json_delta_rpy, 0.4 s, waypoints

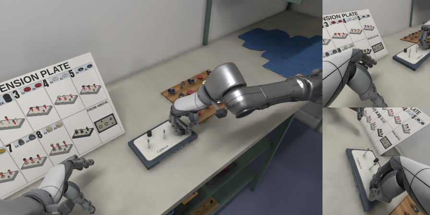R 511 -203 50, 0 0 -100, 82 57 0, 7, tips 16 38 134, 26 62 135, 6 61 135, -11 46 60. L 532 127 78, -6 -45 -89, -91 40 -15, 104, tips 9 10 133, 25 -112 135, 6 -113 135, -11 -113 131. Base. Camera 189 160 601, 56 -47 -68, -67 -74 -4

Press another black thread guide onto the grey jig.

{"right": {"grip": 0.00, "thumb": {"thumb_x": -4.0, "thumb_y": 6.2, "thumb_z": -2.1}, "index": {"index_x": -0.8, "index_y": -3.3, "index_z": -1.0}, "middle": {"middle_x": 0.0, "middle_y": -2.4, "middle_z": -1.0}, "ring": {"ring_x": 0.0, "ring_y": -0.8, "ring_z": 1.3}}, "left": {"position": {"x": 0.0, "y": -0.8, "z": 0.1}, "rotation": {"roll": 0.1, "pitch": 0.1, "yaw": 0.0}}}
